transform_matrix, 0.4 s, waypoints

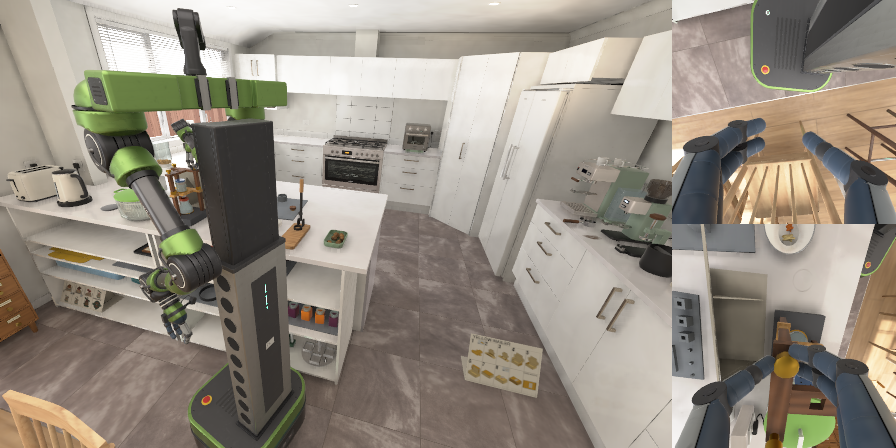R 742 -405 1226, 0 2 -100, -46 89 2, 16, tips 0 -17 143, 12 14 145, -12 18 146. L 37 219 840, 0 0 -100, -100 0 0, 40, tips 0 29 145, 12 -28 146, -12 -28 146. Base. Camera -792 582 1675, 44 -78 -44, -86 -51 4
right matrix: -0.886 -0.463 -0.003 0.742 -0.463 0.886 0.016 -0.405 -0.005 0.016 -1.000 1.226; gripper: 0.016; thumb: 0.000 -0.017 0.143; index: 0.012 0.014 0.145; middle: -0.012 0.018 0.146
left matrix: 0.002 -1.000 -0.002 0.037 -1.000 -0.003 0.004 0.219 -0.004 0.002 -1.000 0.840; gripper: 0.040; thumb: 0.000 0.029 0.145; index: 0.012 -0.028 0.146; middle: -0.012 -0.028 0.146
base: 0.000 0.000 0.000

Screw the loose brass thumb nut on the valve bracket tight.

right matrix: -0.879 0.477 0.002 0.743 0.477 0.879 0.004 -0.405 0.000 0.004 -1.000 1.225; gripper: 0.001; thumb: 0.000 0.009 0.130; index: 0.012 -0.004 0.137; middle: -0.012 -0.007 0.135
left matrix: 0.003 -1.000 -0.001 0.037 -1.000 -0.003 0.003 0.219 -0.003 0.001 -1.000 0.840; index: 0.012 -0.027 0.147; middle: -0.012 -0.027 0.147
